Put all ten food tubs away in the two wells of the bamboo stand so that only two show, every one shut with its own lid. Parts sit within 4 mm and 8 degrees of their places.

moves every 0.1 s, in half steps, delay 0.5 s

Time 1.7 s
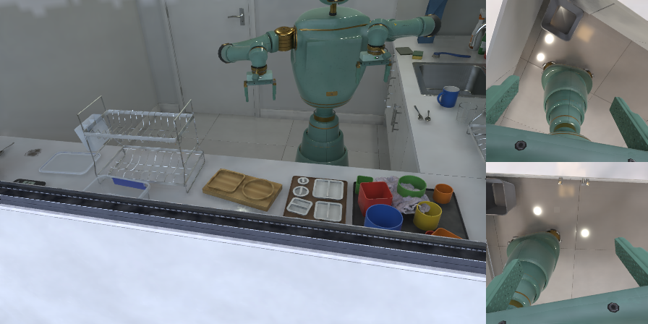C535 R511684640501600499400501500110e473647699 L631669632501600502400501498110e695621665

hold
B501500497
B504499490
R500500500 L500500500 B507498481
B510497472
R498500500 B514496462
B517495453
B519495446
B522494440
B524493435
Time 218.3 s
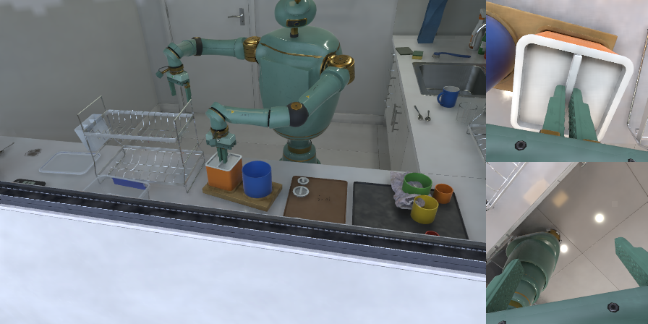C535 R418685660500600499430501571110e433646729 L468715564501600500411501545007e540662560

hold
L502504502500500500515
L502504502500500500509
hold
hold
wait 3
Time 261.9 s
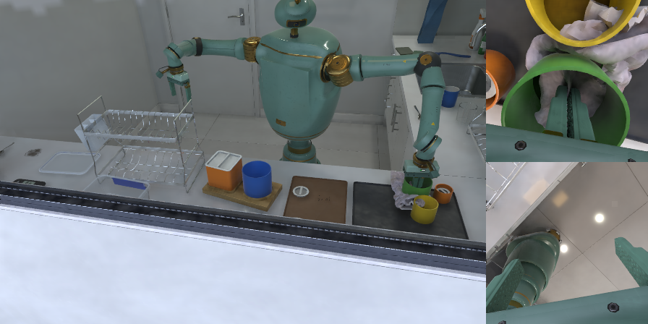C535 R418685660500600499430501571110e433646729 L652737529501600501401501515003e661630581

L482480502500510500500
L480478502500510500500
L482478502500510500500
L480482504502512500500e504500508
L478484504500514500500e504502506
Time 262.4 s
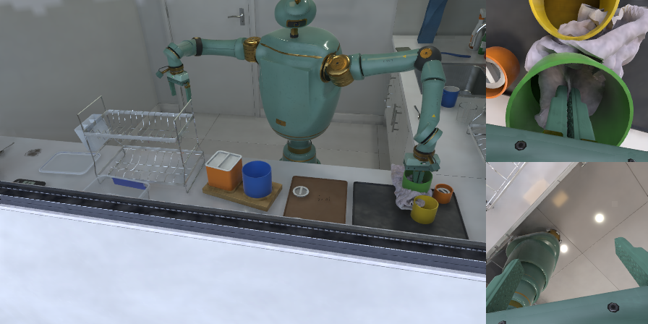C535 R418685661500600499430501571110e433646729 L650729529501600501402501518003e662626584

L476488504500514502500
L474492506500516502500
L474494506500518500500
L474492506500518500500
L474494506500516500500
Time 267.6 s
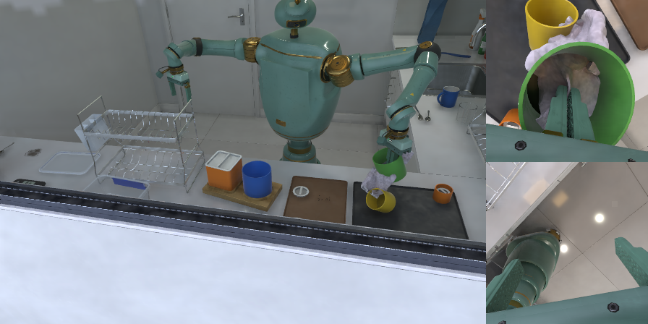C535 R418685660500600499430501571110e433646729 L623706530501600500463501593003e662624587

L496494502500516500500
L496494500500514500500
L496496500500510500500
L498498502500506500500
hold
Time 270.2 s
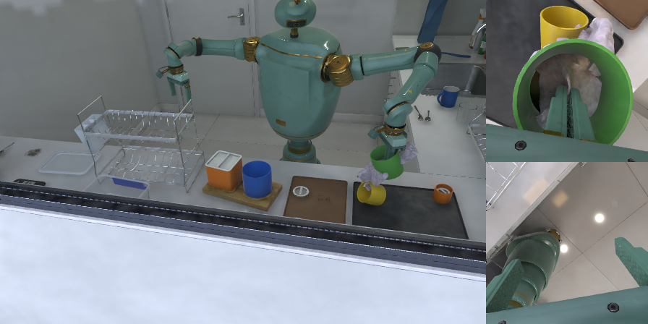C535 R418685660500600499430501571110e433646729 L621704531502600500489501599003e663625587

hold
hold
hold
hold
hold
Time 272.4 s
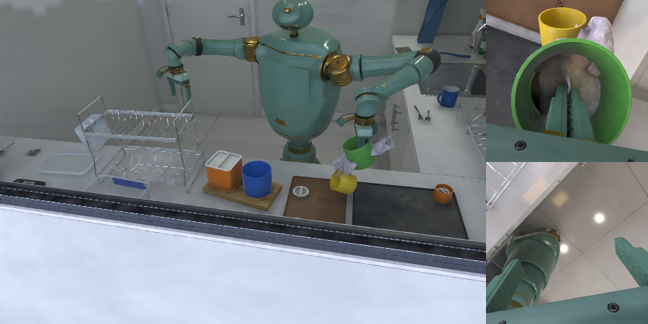C535 R418686660500600499430501571110e433646729 L595698543501600499514501599003e658628577

L456498520501510502500
L454500519500508500500
L453500517500508500500
L456500518500508500500
L456498520500508500500
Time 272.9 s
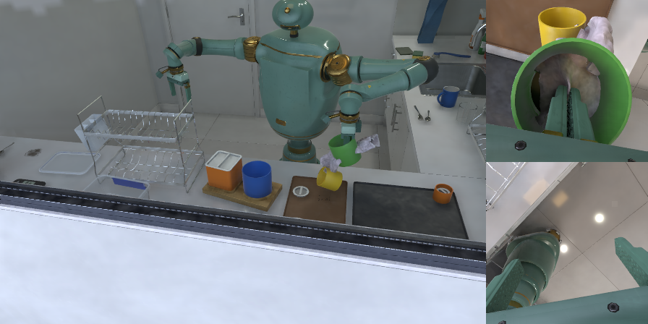C535 R418685660500600499430501571110e433646729 L584698547502600499521501598003e654631570

L456498520500508500500
L457498522500508500500
L458498526
L459498528
L460498530501502502500
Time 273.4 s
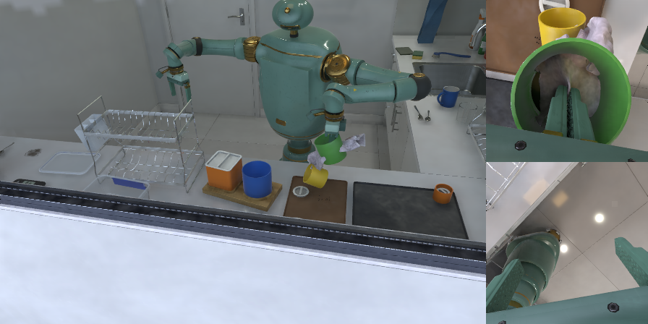C535 R418685660500600499430501571110e433646729 L572698552501600499528501596003e646642559

L460500530
L460500530500502500500
L459500528
L462498529500502500500
L464496530
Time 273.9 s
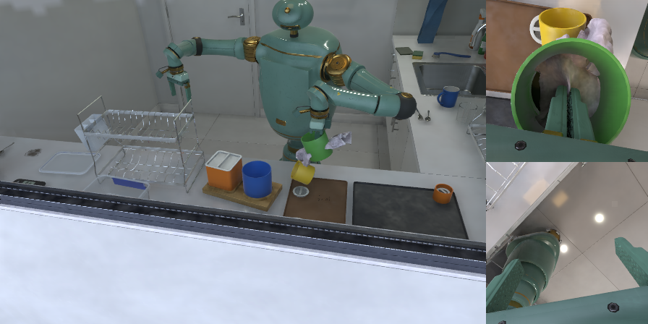C535 R418685660500600499430501571110e433646729 L560698559501600499532501595003e632655549

L464496530501502502500
L464498530501504502500
L464498530
L462498531
L462498531
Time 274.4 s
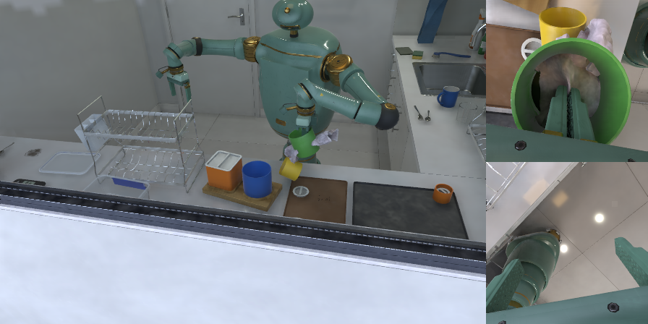C535 R418685660500600499430501571110e433646729 L548698568502600499534501594003e613661542

L462498531500502500500
L462498531
L462498531501502502500e441508502
L464498530501502502500e446510505
L467500527
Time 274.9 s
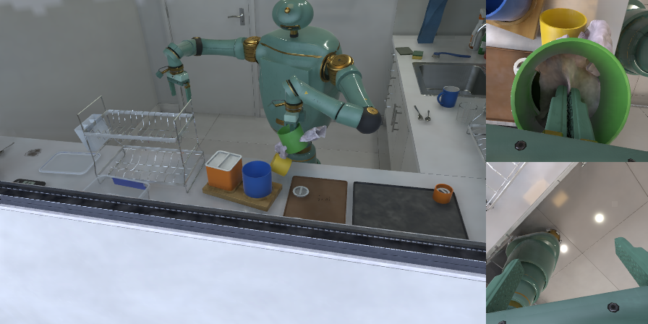C535 R418685660500600499430501571110e433646729 L538698575501600499535501594003e601662540

L471498521
L479498518501502502500
L485498512
L490498508
L495498504
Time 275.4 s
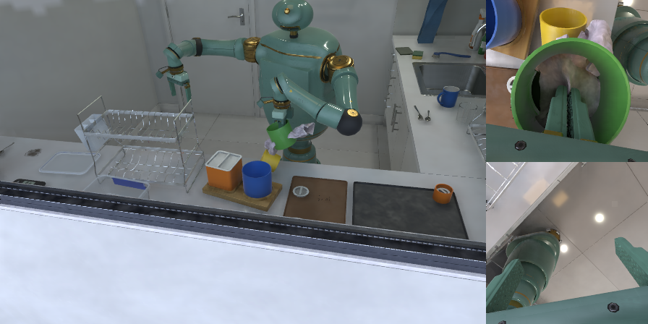C535 R418685660500600499430501571110e433646729 L527698583501600499536501593003e582662540

hold
hold
hold
hold
hold
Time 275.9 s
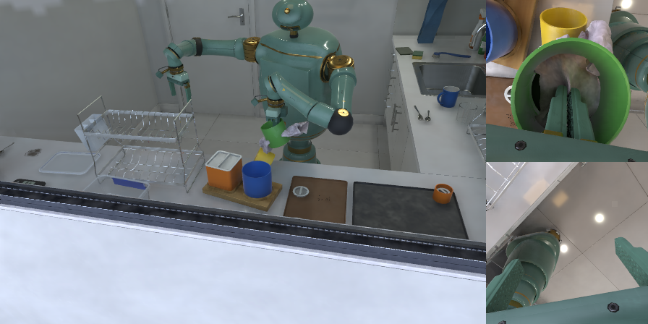C535 R418686660500600499430501571110e433646729 L523698586501600499537501593003e577662541

hold
hold
hold
R515502495498494501460
R529506487494484502460
R546512479491476503460
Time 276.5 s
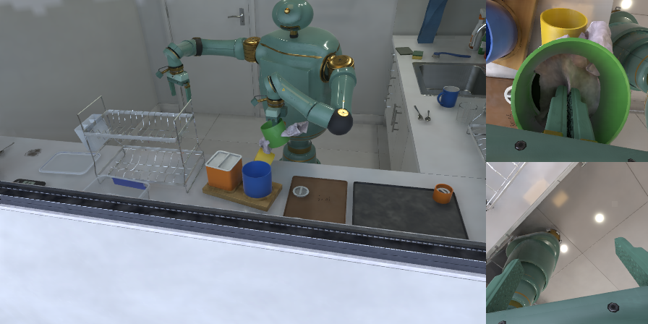C535 R418686660500600499430501571110e433646729 L523698586501600499537501593003e577662541

R559516474489470506462
R564516472489468506500
R563514475489468504500
R565514474487466505500
R567514473487466505500
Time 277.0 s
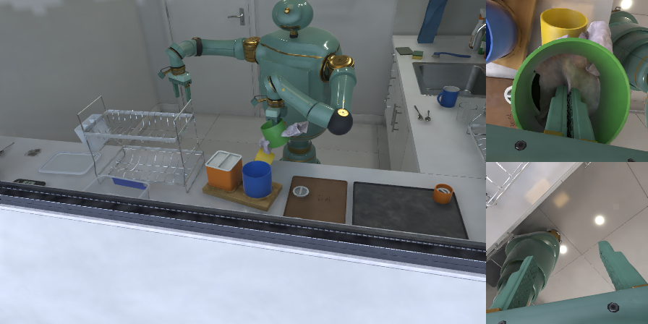C535 R421686659500600497426502567070e433647729 L523698586501600499537501593003e577662541

R567514473487466505500
R567514473489466504500
R566516472489468504500
R562518471488468502500
R552522468485468501500
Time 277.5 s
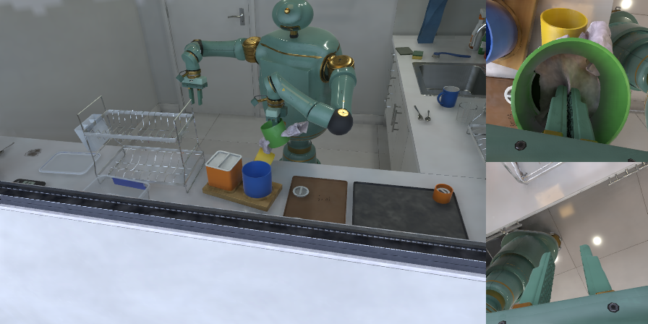C535 R437691652497599486409503542032e434649730 L523698586501600499537501593003e577662541

R545526466484468497500
R542528463483468495500
R540530464483468495500
R540530464483468495500
R538528465483470495500
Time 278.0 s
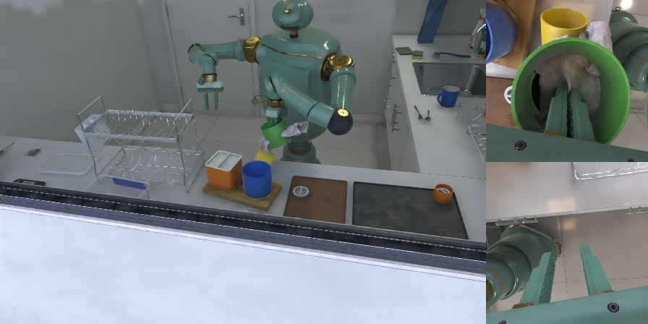C535 R455696645499597474401502511032e432654725 L523698586501600499537501593003e577662541

R538530465483470495500
R537530467483468495500
R537530467485470495500
R536528470485472495500
R532524476488476496500
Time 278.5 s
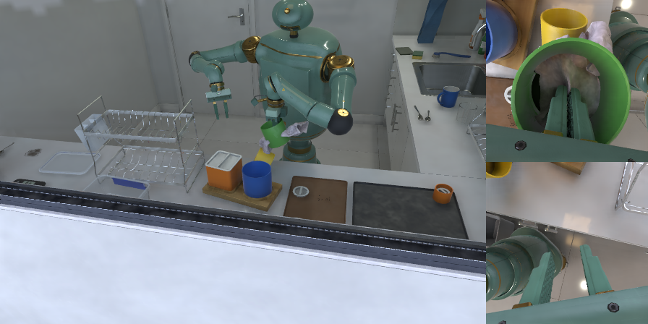C535 R467704635512592462402504479032e433663721 L523698586501600499537501593003e577662541

R523518481490482497500
R517512488493488498500
R511508494496492499500
R506502498
R502500499
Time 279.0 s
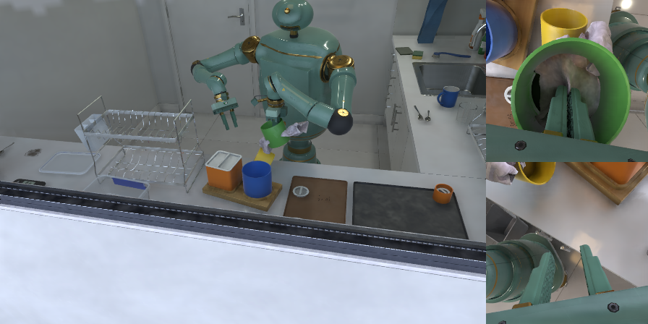C535 R477712626529585455413504452032e434673716 L523698586501600499537501593003e577662541

hold
hold
hold
L497502503
L492506507
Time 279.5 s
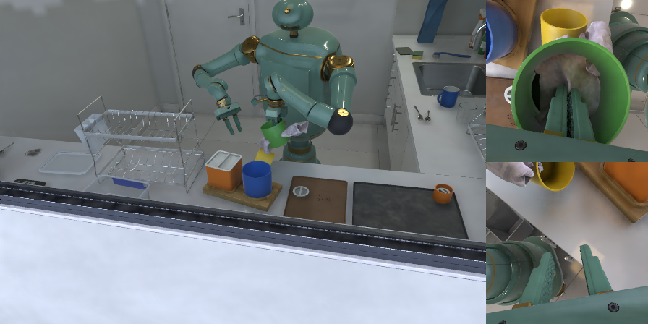C535 R481716623535582454419502442032e436677714 L523698586501600499537501593003e577662541

L489512510
L485516512
L483516512
L481514513
L486516514e481520511
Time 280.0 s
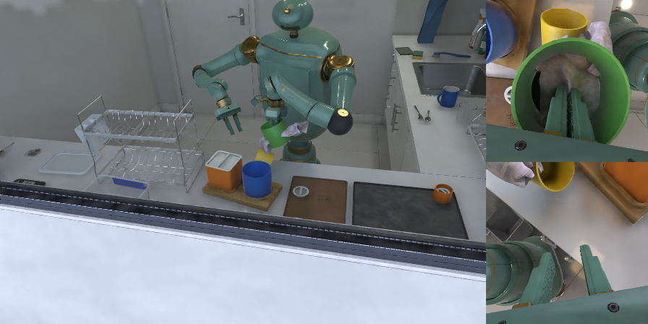C535 R481716623535582454418502442032e436677714 L523698586501600499537501593003e576663541

L491516512e489522510
L506516504e505518507
L518516498e520516501
L526518495e527516499
L527516492e529514498
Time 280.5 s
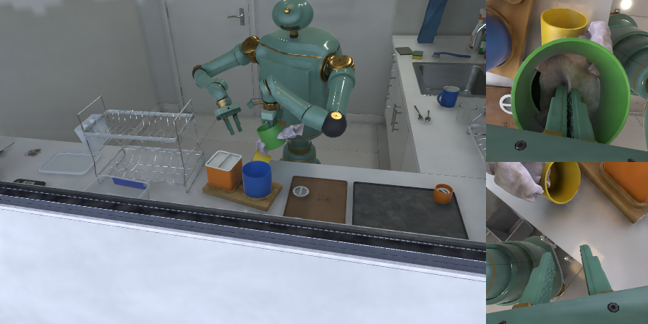C535 R481716623535582454418502442032e436677714 L518703590501600499537501593003e570667544

L523514494e525512499
L522514496499502498500e523512500
L524514496
L523516494
L521518494500500500500
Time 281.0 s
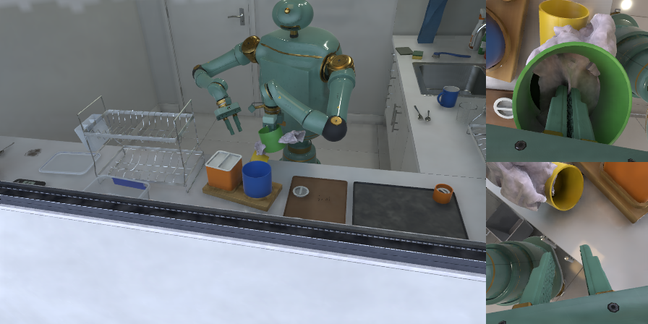C535 R481716623535582454418502442032e436677714 L520708590500600499537501593003e574671544

L521518494
L522518496
L520520497
L519520495
L521520494
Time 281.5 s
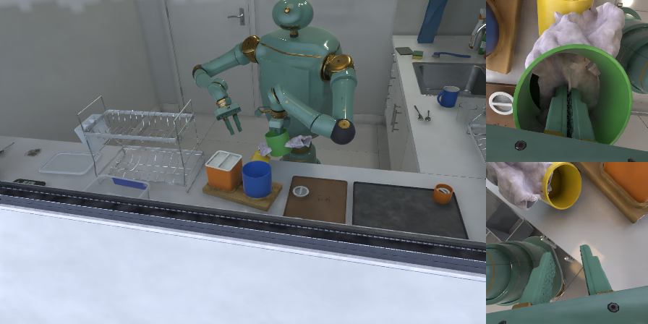C535 R481716623535582454418502442032e436677714 L526712589501600499537501593003e581675544

L520518497
L520518497
L520520497e529522511
L518522498
L516522496
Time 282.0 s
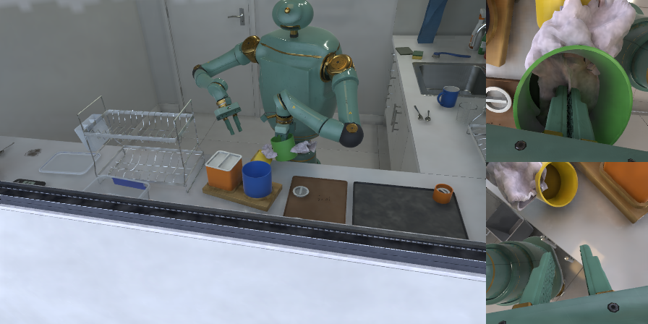C535 R481716623535582454418502442032e436677714 L532718587501600499537501593003e590679546

L514520497
L512518498
L508516499
L506510498
L504506501
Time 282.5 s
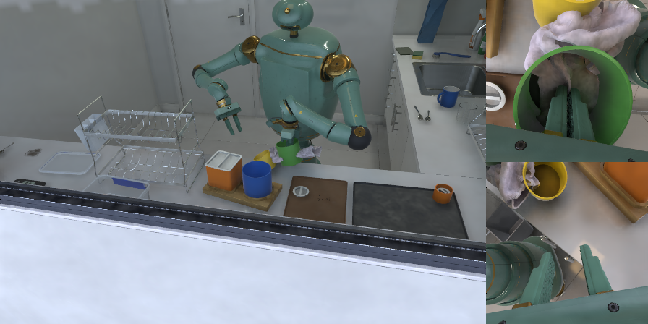C535 R481716623535582454418502442032e436677714 L537724586501600499537501593003e598684548

hold
hold
L502498499
hold
hold
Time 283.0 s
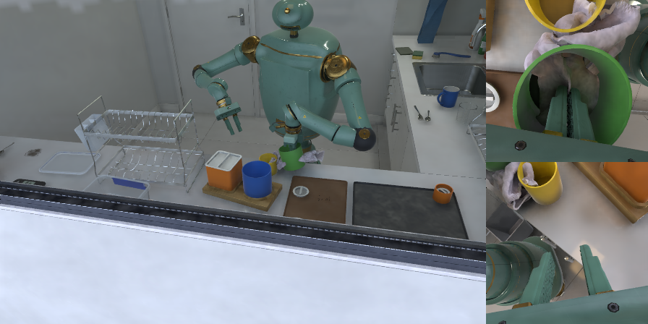C535 R481716623535582454418502442032e436677714 L540729585501600499537501593003e603687550

hold
hold
hold
hold
hold
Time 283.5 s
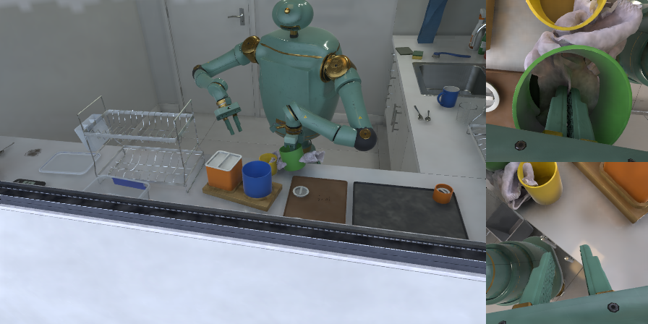C535 R481716623535582454418502442032e436677714 L541729585501600499537501593003e603687550

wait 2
R512502485500502500500
R524504466500506500500
R539508443498512501500
R549512429498516501500
R551510424500516500500
R551510424500516500500
R551510428498516501500
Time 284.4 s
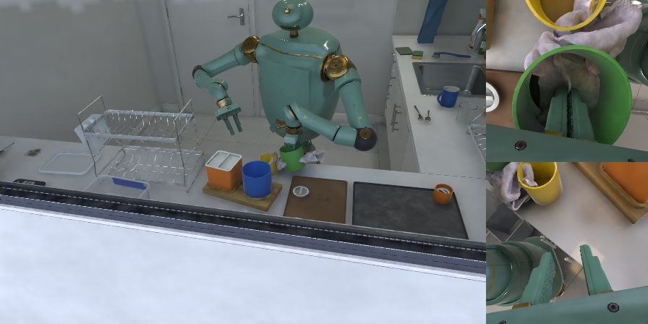C535 R482716622534582454418502443032e436678712 L541729585501600499537501593003e603687550

R548510433498516501500
R540506447500512500500
R532504459500510500500
R521504471498508501500
R515502482
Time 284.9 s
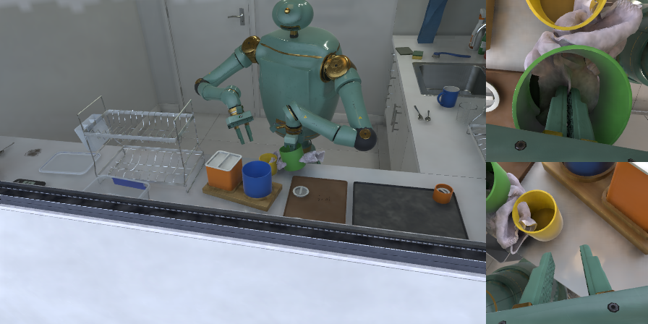C535 R496719601527582449411502455032e443689685 L541729585501600499537501593003e603687550

R507500491500502500500
hold
hold
hold
hold
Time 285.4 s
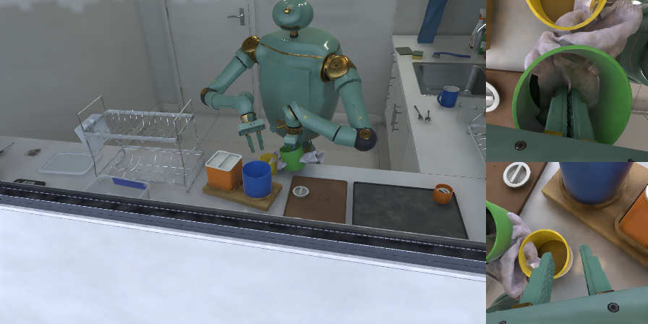C535 R505721589522581446407502464032e449691673 L541729585501600499537501593003e603687550

hold
hold
R502508499
R503516497
R505524492
R507530489
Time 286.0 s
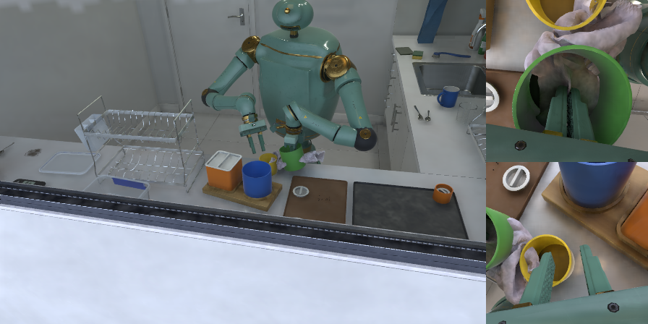C535 R505721588522581446406502465032e450692672 L541729585501600499537501593003e603687550

R505530490
R504528492
R502526495
R500522500
R501522502
